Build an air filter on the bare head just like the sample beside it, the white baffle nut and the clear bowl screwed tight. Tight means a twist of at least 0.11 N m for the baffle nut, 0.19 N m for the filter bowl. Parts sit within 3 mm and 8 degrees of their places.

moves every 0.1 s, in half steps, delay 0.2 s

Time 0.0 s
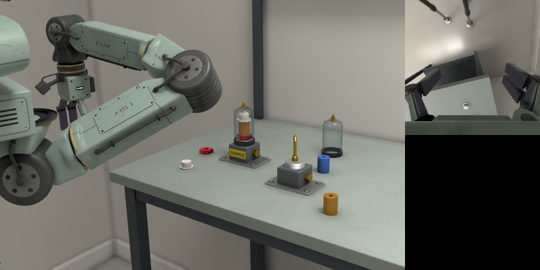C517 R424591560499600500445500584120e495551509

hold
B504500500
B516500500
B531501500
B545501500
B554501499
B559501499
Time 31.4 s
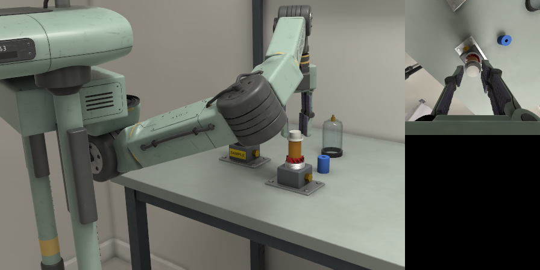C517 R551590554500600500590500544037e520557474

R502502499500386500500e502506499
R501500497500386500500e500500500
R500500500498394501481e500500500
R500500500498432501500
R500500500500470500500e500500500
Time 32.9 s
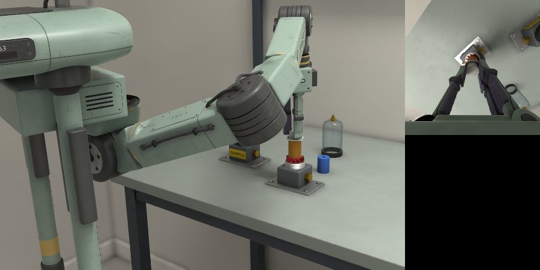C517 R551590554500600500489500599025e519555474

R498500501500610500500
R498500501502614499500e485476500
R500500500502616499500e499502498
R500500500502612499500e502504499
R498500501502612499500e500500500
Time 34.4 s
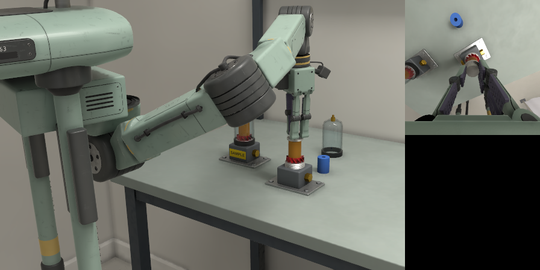C517 R551590554500600500525500403025e515548474

R498500501500616500500e500502500
R498500501502614499500e502504499
R498500501502612499500e502504499
R498500501502606499511
R498500501502566499500e491488499
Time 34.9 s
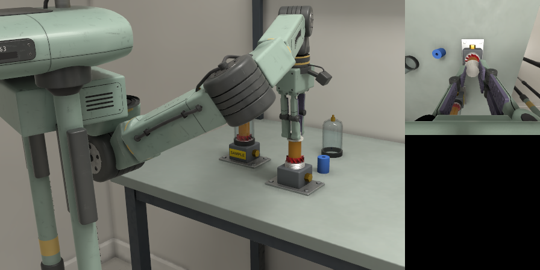C517 R551590554500600500428500430025e515548474

hold
R500500500500496500500
R502500499500480500500
R500500500500442500500
R500500500500408500500
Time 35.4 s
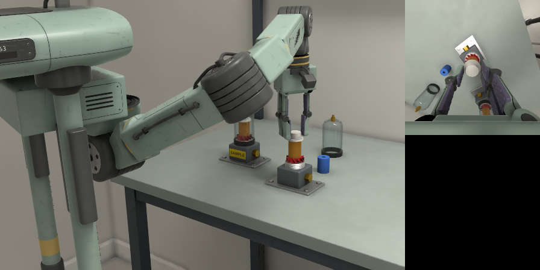C517 R551590554500600500405500470036e514547473

R501500502498390501500
R501500502498388501500
R500500500498388501500e514524503
R500500500500386500500e504510500
R498500501500384500500e500498500
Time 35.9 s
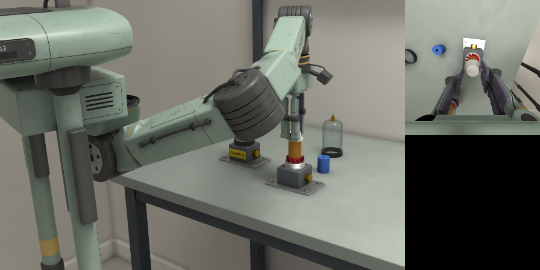C517 R551590554500600500452500412036e519555474

R498502501498388501500e497494499
R499500498498388501500e500500500
R499500498500388500500e500502500
R500500500500388500500e502504499
R500500500498386501500e497496499
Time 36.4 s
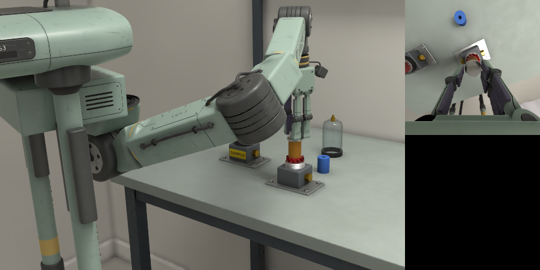C517 R551590554500600500553500415036e520556474

R500500500498384501500e503506501
R502500499500386500500e500500500
R500500500500386500500e500500500
R499500498498388501500e497496499
R500500500498384501500e497496499
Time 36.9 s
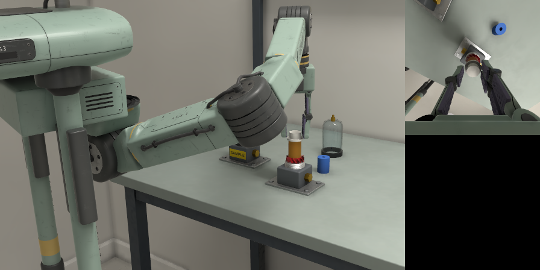C517 R551590554500600500599500512036e520557474

R502500499500388500500e500500500
R500500500500388500500e500502500
R500500500498386501500e503504501
R500500500498384501500e498494501
R500500500500386500500e500498500
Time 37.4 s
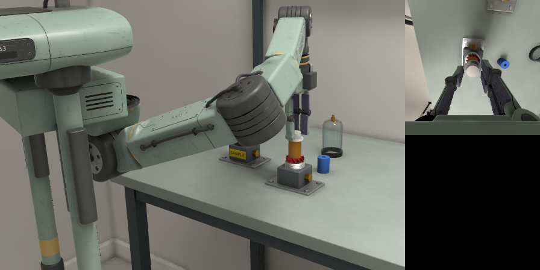C517 R551590554500600500549500587036e519557474

R500500500500386500500e497498499
R500500500498392501482
R502500499498430501500
R500500500500470500500
R500500500
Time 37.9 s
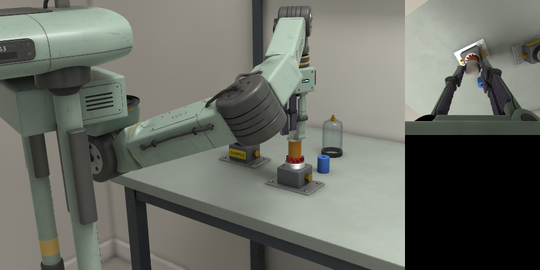C517 R551590554500600500450500587036e520558474

hold
hold
R498500501500548500500e488476496
R498500501500594500504
R498500501500610500500e473450496
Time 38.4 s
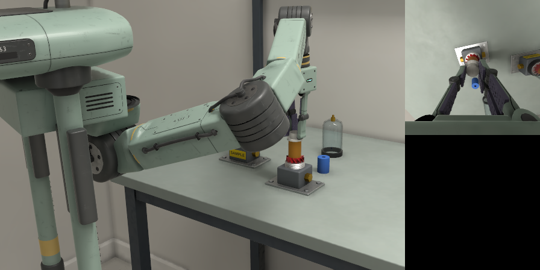C517 R551590554500600500439500579025e521559474

R498500501500612500500
R498500501502616499500e480468499
R498500501502612499500e493490498
R498500501502612499500e500502500
R498500501502614499500e504506499
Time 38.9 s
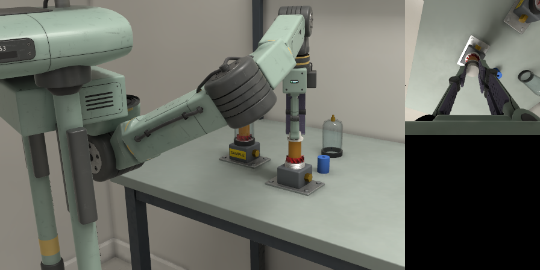C517 R551590554500600500540500592025e515548474

R498500501502614499500e499500498
R498500501502612499500e499502498
R498500501502612499500e497500499
R498500501502614499500e499500498
R498500501502616499500e502502499
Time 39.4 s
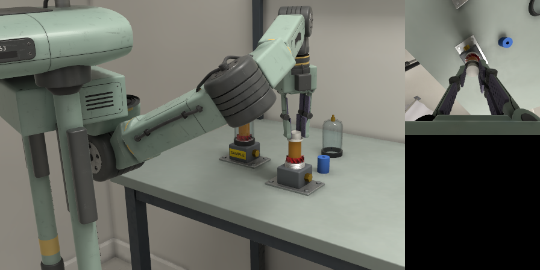C517 R551590554500600500598500522025e515548474

R498500501502612499500e498496501
R498500501500612500500e500502500
R498500501500612500500e500500500
R498500501500614500500e500500500
R498500501502616499500e500500500
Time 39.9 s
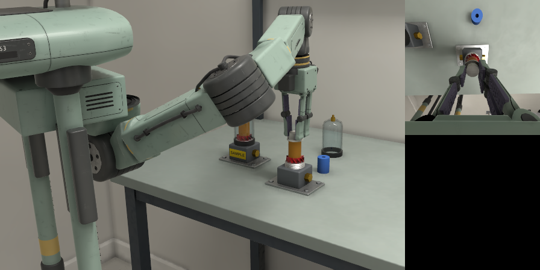C517 R551591554500600500560500420025e515548474

R500500500502614499500e497498499
R500500500502612499500e502502499
R500500500502614499500e500500500
R498500501502616499500e500500500
R498500501502614499500e500502500
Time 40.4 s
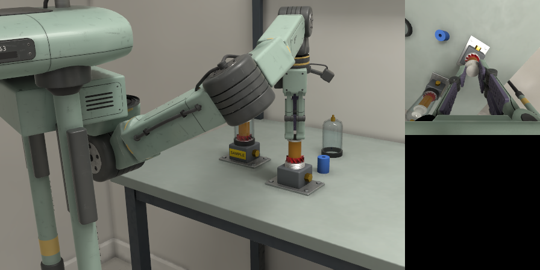C517 R551591554500600500471500404025e515548474

R500500500502604499511e499500498
R500500500502564499500
hold
R500500500500496500500
R500500500500480500500
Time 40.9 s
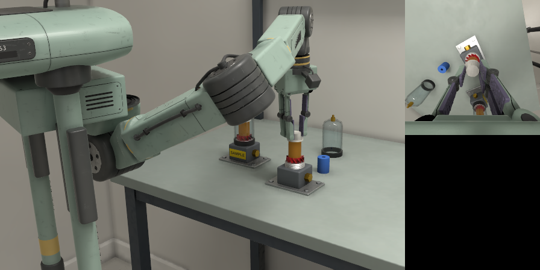C517 R551591554500600500407500464032e514547474

R500500500500444500500
R500500500500408500500
R500500500498390501500e529550504
R500500500498386501500e526544505
R501500502500388500500e510518503
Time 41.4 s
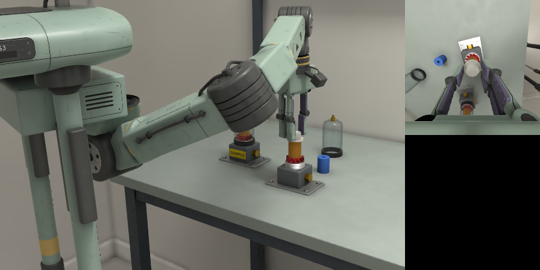C517 R551590554500600500434500425037e518555474

R500500500500386500500e498496501
R499500498498388501500e498496501
R498500501498386501500e495492498
R498500501500388500500
R500500500500386500500e500500500
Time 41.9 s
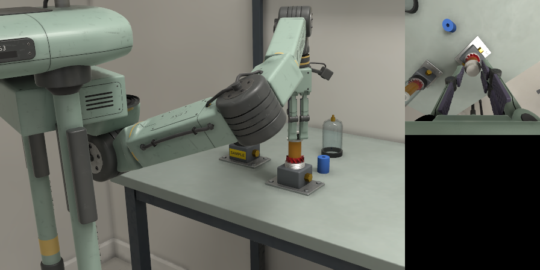C517 R551590554500600500522500402037e520557474

R500502500500386500500e500500500
R500500500498386501500e497494499
R500500500498386501500e503504501
R502500499500384500500e500502500
R500500500500386500500e497496497
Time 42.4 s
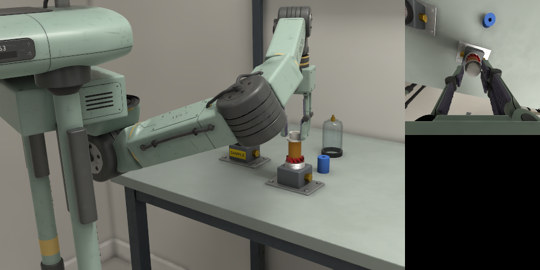C517 R551591554500600500598500479037e520557474

R499500498500386500500e500498500
R500500500498386501500e497494499
R500500500498386501500e503506501
R500500500500386500500e500502500
R500500500500386500500e500502500
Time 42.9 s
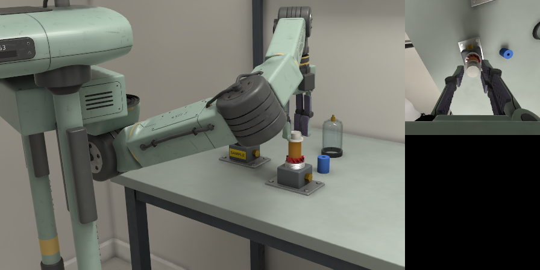C517 R551591554500600500574500567037e519556474

R502500499498386501500e498494501
R500500500498392501482
R500500500500432500500e503504501
R500500500500470500500
Re496490500
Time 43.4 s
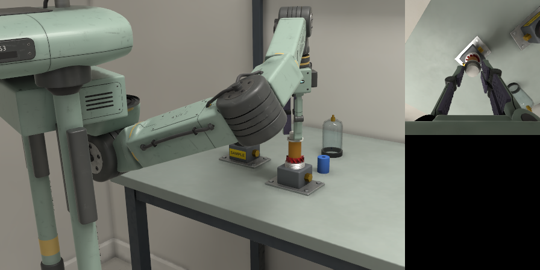C517 R551591554500600500474500597034e520558474

hold
hold
hold
R500500500500500500504
hold
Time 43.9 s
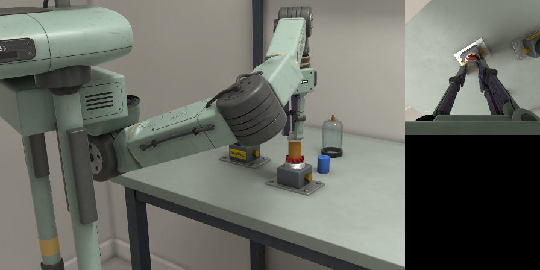C517 R551591554500600500469500595025e520557474

hold
R500500500500544500500
R500500500500588500500
R500500500500606500500e471450496
R500500500502608499500e474456499
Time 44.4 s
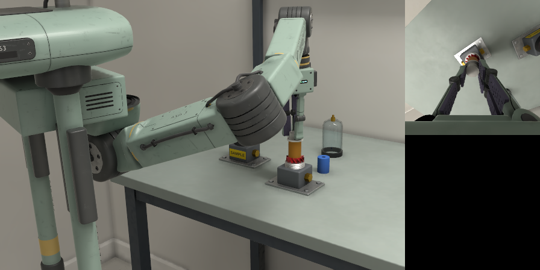C517 R551591554500600500480500598025e519556474

R498500501502608499500e488482498
R498500501502608499500e500502500
R498500501500606500500e500500500
R500500500500608500500e502504499
R500500500501608497500e499500498
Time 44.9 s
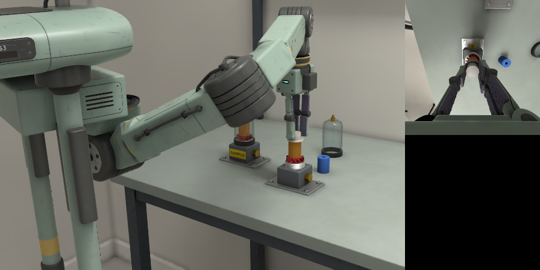C517 R551591554500600500577500564025e515548474

R500500500501608497500e502504499
R498500501500606500500e496494500
R498500501500608500500e498496501
R498500501502608499500e502504499
R498500501502606499500e499500498
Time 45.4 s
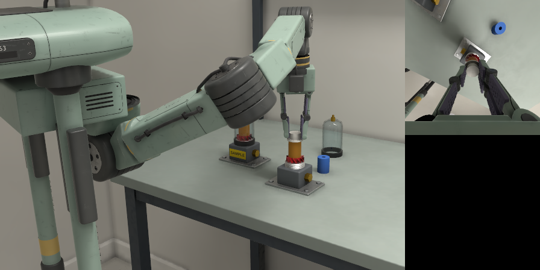C517 R551591554500600500596500471025e515548474

R498500501500608500500e502502499
R498500501500608500500e501500502
R498500501500608500500e502504499
R498500501500608500500e503504501
R498500501502606499500e500500500
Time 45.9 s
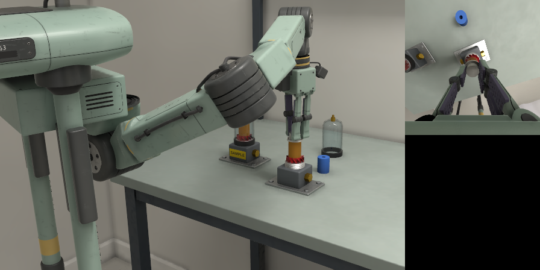C517 R551591554500600500538500408025e515548473

R498500501502606499500e497498499
R498500501502606499500e496494500
R498500501502602499500e502506499
R498500501502582499500e504506499
R498500501503550501500
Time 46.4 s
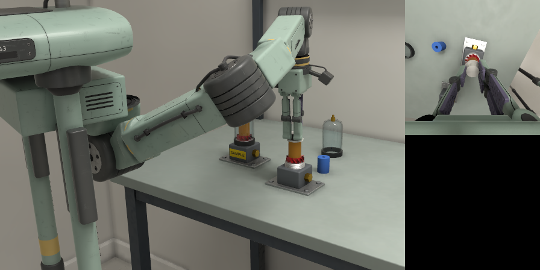C517 R551591554500600500436500423025e515548474

R498500501501526502500
hold
R498500501500502500500
hold
R498500501500500500511
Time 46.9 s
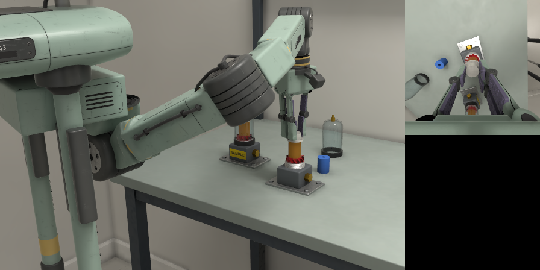C517 R551591554500600500415500448025e514548473

hold
hold
hold
R502496499500498500540
R503480501500494500540
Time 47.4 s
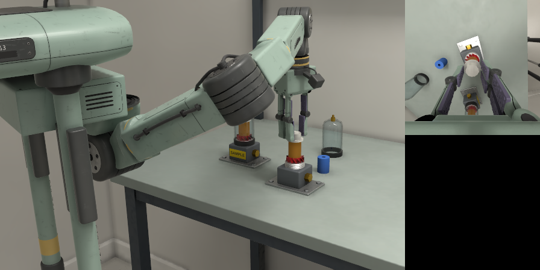C517 R551591554500600500414500448036e514548473

R505462507500484500538
R518460529500462500500
R534466553500438500500
R544478569498420501500
R546490568498412501500
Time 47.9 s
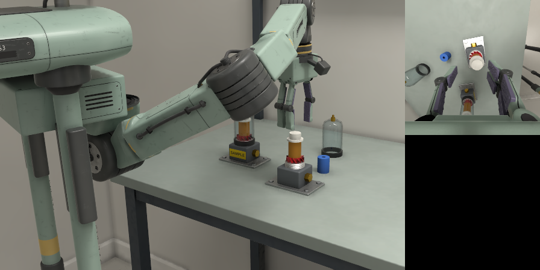C517 R555583560500600500432500427073e519547481

R545498566500406500500
R543502565501404497500
R539504562501404497500
R540504559499406498500
R540508559499406498500
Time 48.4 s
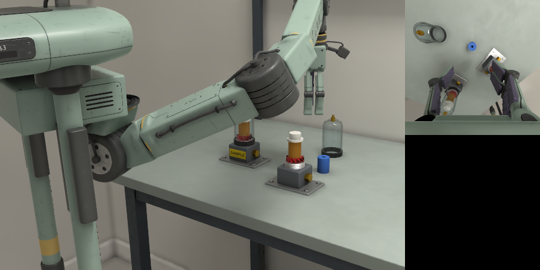C517 R565582576499600500502500400078e529552497

R541510561499406498500
R542512563500404500500e508504574
R543516565500406500500e503500578
R546522568501410497500
R546530568501416497500
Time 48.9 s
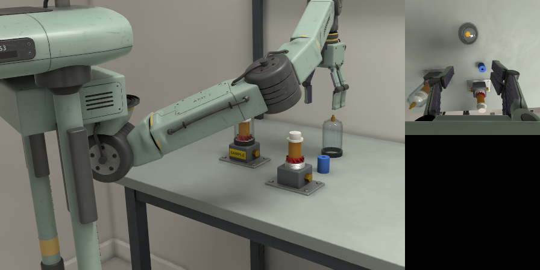C517 R577584594499600499582501443078e534555522

R535536551501438497500
R520534529501462497500
R511520511501482497500
R506508504501494497500
hold
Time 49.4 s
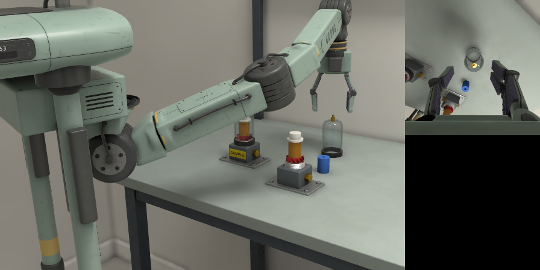C517 R585592605499600500599501489078e535559536

R500500500
R499504498
R500522500
R502544499
R502558499
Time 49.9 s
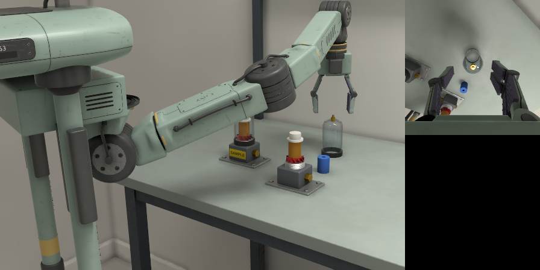C517 R585594605500600500599500489078e535560534

R500562500
R500556500
R500544500
R500524500
hold
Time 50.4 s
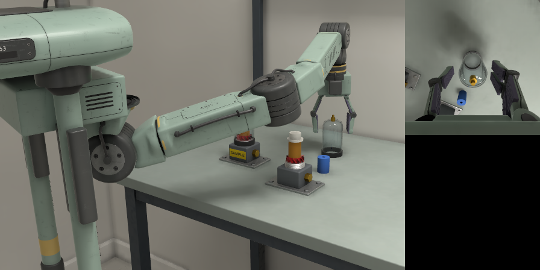C517 R585607605500600500599500489078e537566531

R500500500
R500500500500500500469
hold
hold
hold
hold
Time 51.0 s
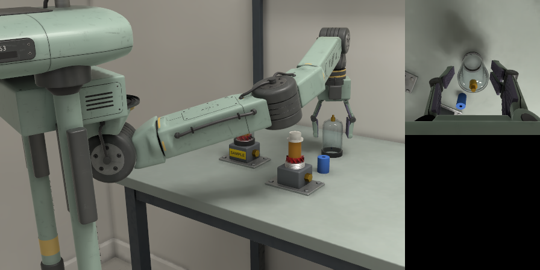C517 R585609605500600500599500489073e538568530

hold
hold
hold
hold
hold
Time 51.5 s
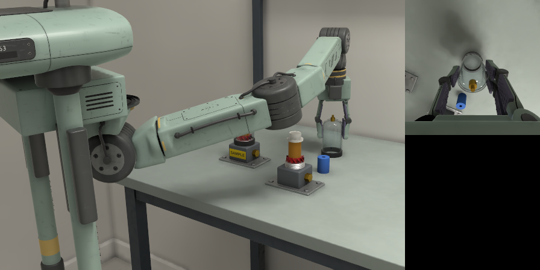C517 R585609605500600500599500489053e538568530

R496478495500490500500
R490452487500474500500
R478432466500450500500
R466424447498426501500e490458446
R461428438498412501500e486454437
R458432437498404501500
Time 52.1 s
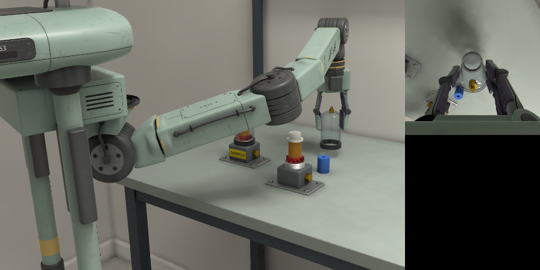C517 R583601601501600500600499509053e537564527

R458440437499400503500
R460446441497402503500
R460450443496402501500e479468446
R460450441498400501500e478470444
R458450437499400503500e473470442
